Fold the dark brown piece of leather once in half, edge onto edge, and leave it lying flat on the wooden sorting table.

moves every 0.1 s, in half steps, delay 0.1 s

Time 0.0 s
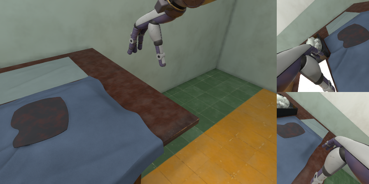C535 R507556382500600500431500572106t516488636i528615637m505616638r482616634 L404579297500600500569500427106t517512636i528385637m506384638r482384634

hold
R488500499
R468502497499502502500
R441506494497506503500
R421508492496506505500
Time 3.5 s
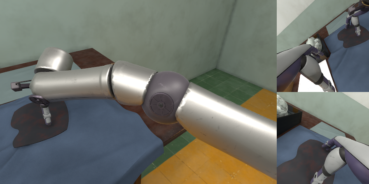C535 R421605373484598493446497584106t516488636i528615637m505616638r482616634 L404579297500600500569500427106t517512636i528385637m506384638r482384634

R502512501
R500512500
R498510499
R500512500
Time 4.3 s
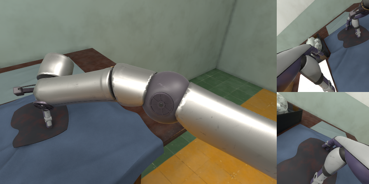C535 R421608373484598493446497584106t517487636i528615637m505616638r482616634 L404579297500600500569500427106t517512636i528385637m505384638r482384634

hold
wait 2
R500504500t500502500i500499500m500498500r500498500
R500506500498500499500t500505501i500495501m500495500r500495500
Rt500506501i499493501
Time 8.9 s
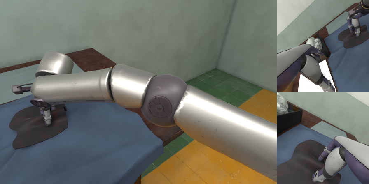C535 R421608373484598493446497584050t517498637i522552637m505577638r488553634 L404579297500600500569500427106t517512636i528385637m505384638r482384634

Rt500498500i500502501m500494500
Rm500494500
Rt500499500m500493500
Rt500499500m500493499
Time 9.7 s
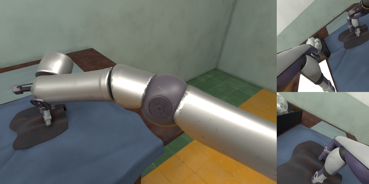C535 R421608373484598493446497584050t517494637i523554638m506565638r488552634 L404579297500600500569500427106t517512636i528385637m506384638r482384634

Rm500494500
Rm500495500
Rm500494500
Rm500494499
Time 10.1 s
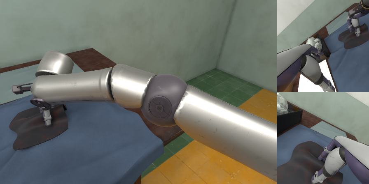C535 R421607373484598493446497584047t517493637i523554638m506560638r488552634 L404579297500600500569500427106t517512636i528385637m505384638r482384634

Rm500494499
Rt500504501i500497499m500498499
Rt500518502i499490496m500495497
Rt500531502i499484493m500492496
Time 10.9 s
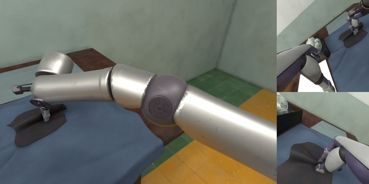C535 R421608373484598492446498584003t518523639i521539631m505546633r488552634 L404579297500600500569500427106t517512636i528385637m506384638r482384634

Rm500497500
Rt502524491
Rt502522492
hold
hold
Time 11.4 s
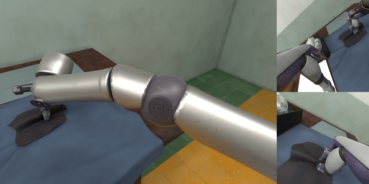C535 R421608373484598492446498584000t517527636i522542633m505545634r488552633 L404579297500600500569500427106t517512636i528385637m506384638r482384634

R504478499
R509454498499500498500
R519432499497502497500
R531426500495506496500
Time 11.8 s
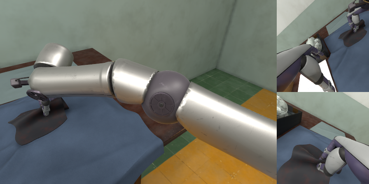C535 R422602373485599492446499584000t516528636i522542633m505545634r488552634 L404579297500600500569500427106t517512636i528385637m506384638r482384634

R546420507497512497500
R555428511497518495500
R567430519497526495500
R573442522497530495500
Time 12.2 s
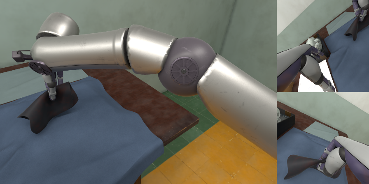C535 R433585375487599491456502590000t516528636i522542633m505545634r488552634 L404579297500600500569500427106t517512636i528385637m506384638r482384634

R577464528496532493500
R576486534494534492500
R571498535493536494500
R567500535491536493500
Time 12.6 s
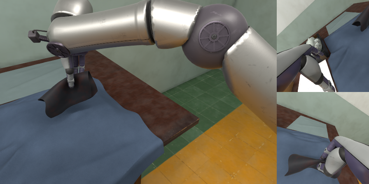C535 R449579381488599490479507598000t516528635i522543633m506545634r488552634 L404579297500600500569500427106t517512636i528385637m505384638r482384634

R563502536491534493500
R561502536489534495500
R561500536489534495500
R559500535489534495500
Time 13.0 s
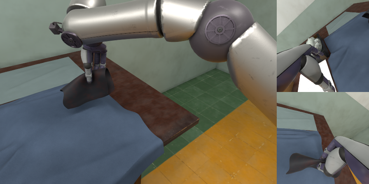C535 R463579388489598486505515599000t516528635i522543633m505545634r488552634 L404579297500600500569500427106t517512636i528385637m505384638r482384634

R560500538488534497500
R562500538488534499500i499491495
R564502539488534499500
R568502540486534498500
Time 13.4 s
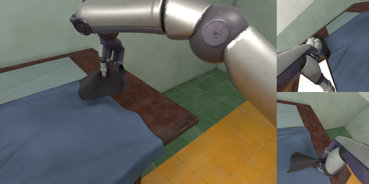C535 R476579396486597480531523592000t516529635i522543633m506545634r488552634 L404579297500600500569501427106t517512636i528385637m506384638r482384634

R570508538485532500500
R574518540487530503500
R577530543487530503500
R574542541486528504500
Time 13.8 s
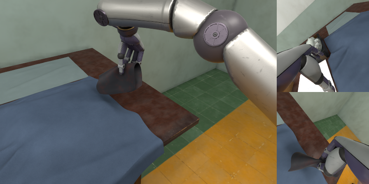C535 R492582405479594474551533579000t516529635i522543634m506545634r488552634 L404579297500600500569501427106t517512636i528385637m505384638r482384634

R572550539486528506500
R571552537488526507500
R560546531490522506500
R547536524493516504500
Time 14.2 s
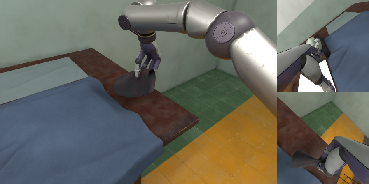C535 R507592413469590470564543564000t517529635i522544634m505545634r488552634 L404579297500600500569501427106t517512636i528385637m506384638r482384634

R525522513495510503500
R507506504
hold
hold
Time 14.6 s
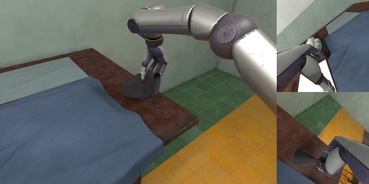C535 R511596415465589470567546558000t517529635i522544634m505545634r488552634 L404579297500600500569500427106t517512636i528385637m505384638r482384634

R500500500
hold
hold
hold
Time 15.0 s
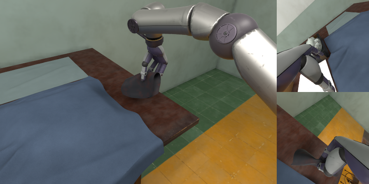C535 R511596415466589470567546559000t517529635i522544634m506545634r488552634 L404579297500600500569500427106t517512636i528385637m505384638r482384634

hold
hold
hold
hold
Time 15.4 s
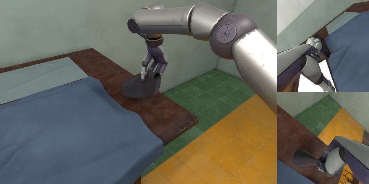C535 R511596415466589470567546559000t517529635i522544634m506545634r488552634 L404579297500600500569500427106t517512636i528385637m506384638r482384634

hold
hold
R496500501503512503500
R491500504507526504500
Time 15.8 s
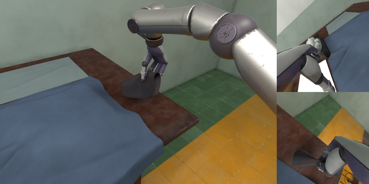C535 R511596415465589470567546558000t517529635i522544634m505545634r488552634 L404579297500600500569500427106t517512636i528385637m506384638r482384634

R488500505511534505500
R486504506510536507500
R486508506510536507500
R484514506511534505500
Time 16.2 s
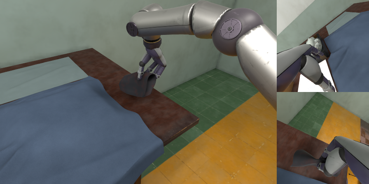C535 R508596417456589487578545543000t516529635i522544634m506545634r488552634 L404579297500600500569500427106t517512636i528385637m506384638r482384634

R484514506511534505500
R488520505510532503500
R507542506508524500500
R524562509505512495500
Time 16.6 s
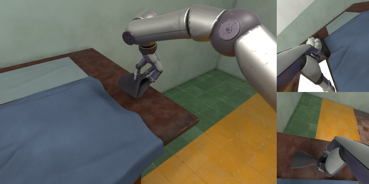C535 R505601419452588505585545527000t516529635i522544634m506545634r488552634 L404579297500600500569500427106t517512636i528385637m506384638r482384634

R532560511504504485500
R527548508505500476500
R523540506506500471500
R521534506507500467500
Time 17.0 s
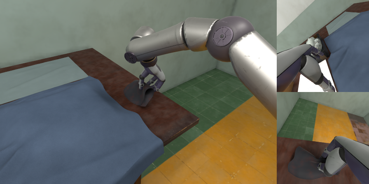C535 R512613421464593509591533525000t516529635i522544634m506545634r488552634 L404579297500600500569500427106t517512636i528385637m506384638r482384634

R513528504510500465500
R510522503509500467500
R506514502508500473500
R504510501506500477500
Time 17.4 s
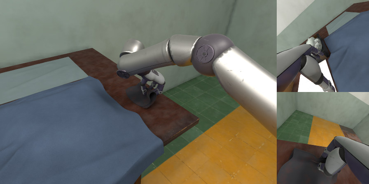C535 R516619422488598515596508527000t516529635i522544634m506546634r488552634 L404579297500600500569500427106t517512636i528385637m505384638r482384634

R502506501504500487500
hold
hold
hold
Rt499495502i500506502m500506501r499506500
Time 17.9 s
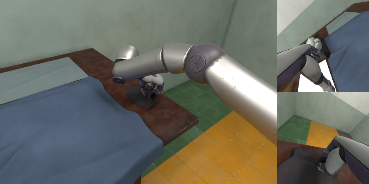C535 R517620422495598517596500527000t516529635i522544634m506546635r488552634 L404579297500600500569500427106t517512636i528385637m505384638r482384634

hold
Rt499494502i500506502m500506501r499507501
Ri501514505m500508503r499513504
Rt500499500i501514505m500509503r499513504
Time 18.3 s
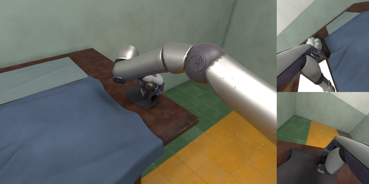C535 R517620422495598517596500527012t515523637i522551636m505553636r487560634 L404579297500600500569500427106t517512636i528385637m506384638r482384634

Ri501514504m500509503r499514504
Rt500501499i501512502m500509502r499514503
Ri501510502m500509502r499513502
Ri501510501m500509501r499511500
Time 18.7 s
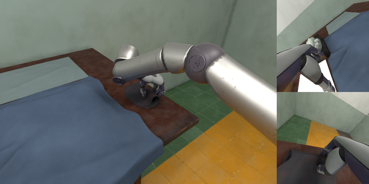C535 R517620422495598517596500527027t515524637i524570641m505565640r486579640 L404579297500600500569500427106t517512636i528385637m506384638r482384634

Ri501510501m500509501r499510500
Ri501510500m500510501r499510499
Ri501510500m500510501r499510499
Ri501510500m500510501r499509499
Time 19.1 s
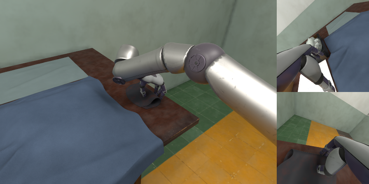C535 R517620422495598517596500527040t515524636i525582643m506578641r485593639 L404579297500600500569500427106t517512636i528385637m506384638r482384634

Ri501510499m500511500r499510498
Rt501495501i501509500m500508499r499505498
R502484501t501487501i500499496m500506496r501493495
R506460502t501482500i501504496m500509496r500496496
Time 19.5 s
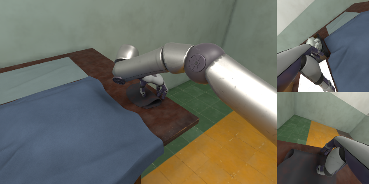C535 R517620422495598517596500527055t516521637i526594642m505590641r484602637 L404579297500600500569500427106t517512636i528385637m505384638r482384634

R507444504498496499500t501481499i501510496m500513497r500504497
R505444504496490501500t501482499i502517498m500516499r499513499
R503458503494482500500t501485500i502516499m500517500r499512500
R499480502491474502500t500488499i501511499m500512500r499512500
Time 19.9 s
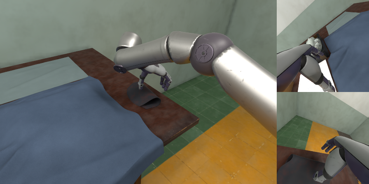C535 R518608423494599515595501532093t517497637i528606638m505606638r483606634 L404579297500600500569500427106t517512636i528385637m505384638r482384634

R497494503491468502500r499507500
R498494506491464502500i500502500r500504500
R496496505491464502500m500501500
R496496505491464502500r500501500
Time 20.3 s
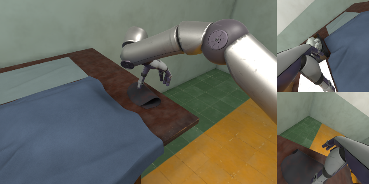C535 R517606423491599506584504554106t517488636i528615637m505615638r482615634 L404579297500600500569500427106t517512636i528385637m506384638r482384634

R497496503491464502500
R497496503493464502500
R495498503496464501500
R497498503496464501500
